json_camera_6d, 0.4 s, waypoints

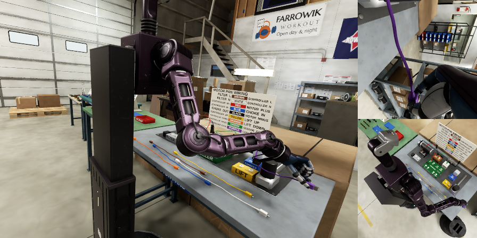R 435 219 577, 37 81 -46, 83 -7 55, 2, tips 13 29 104, 14 50 105, 5 38 52, -8 36 47, -18 34 43. Base. Camera 463, 8 -97 -24
{"arm": {"position": [0.435, 0.219, 0.577], "rotation": [-0.415, 0.584, 0.697, 0.830, -0.070, 0.553], "gripper": 0.002, "thumb": [0.013, 0.029, 0.104], "index": [0.014, 0.050, 0.105], "middle": [0.005, 0.038, 0.052], "ring": [-0.008, 0.036, 0.047], "little": [-0.018, 0.034, 0.043]}, "base": [0.000, 0.000, 0.000]}

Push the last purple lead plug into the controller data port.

{"arm": {"position": [0.436, 0.221, 0.576], "rotation": [-0.415, 0.585, 0.697, 0.831, -0.069, 0.553], "gripper": 0.000, "thumb": [0.014, 0.039, 0.101], "index": [0.015, 0.040, 0.101], "middle": [0.005, 0.038, 0.053], "ring": [-0.008, 0.035, 0.048], "little": [-0.018, 0.034, 0.043]}, "base": [-0.001, 0.023, 0.000]}
